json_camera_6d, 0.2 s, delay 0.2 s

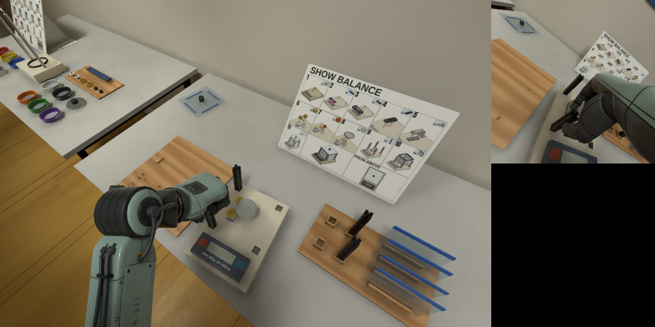R -95 113 583, 5 58 81, 60 -67 44, 18, tips 20 30 148, 20 82 150, 8 52 89, -13 48 79. Base. Camera 661, -3 -61 -79
{"arm": {"position": [-0.095, 0.113, 0.583], "rotation": [-0.800, -0.463, 0.382, 0.598, -0.667, 0.444], "gripper": 0.018, "thumb": [0.020, 0.030, 0.148], "index": [0.020, 0.082, 0.150], "middle": [0.008, 0.052, 0.089], "ring": [-0.013, 0.048, 0.079]}, "base": [0.000, 0.000, 0.000]}

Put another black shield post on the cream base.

{"arm": {"position": [-0.084, 0.092, 0.554], "rotation": [-0.800, -0.463, 0.382, 0.598, -0.666, 0.445], "gripper": 0.018, "thumb": [0.019, 0.030, 0.148], "index": [0.020, 0.081, 0.150], "middle": [0.008, 0.053, 0.089], "ring": [-0.013, 0.048, 0.079]}, "base": [0.000, 0.000, 0.000]}
